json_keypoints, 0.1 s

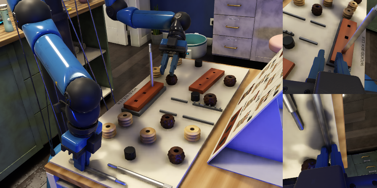R 596 -348 25, -23 -6 -97, 25 -97 0, 9. L 489 105 81, 34 -77 -54, -91 -42 4, 24. Base. Camera 1149 -620 559, -64 58 -50, 70 71 -7
{"right": {"points": [624.3, -341.3, 142.0, 592.7, -334.5, 25.5, 599.8, -362.2, 25.5]}, "left": {"points": [448.4, 197.0, 146.0, 469.0, 95.5, 81.4, 508.6, 114.0, 79.8]}, "base": [0.0, 0.0, 0.000]}

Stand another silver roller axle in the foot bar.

{"right": {"points": [624.5, -341.3, 147.6, 594.0, -338.7, 31.1, 599.0, -358.0, 31.1]}, "left": {"points": [462.5, 197.8, 151.1, 491.1, 104.1, 78.3, 528.0, 127.4, 76.0]}}
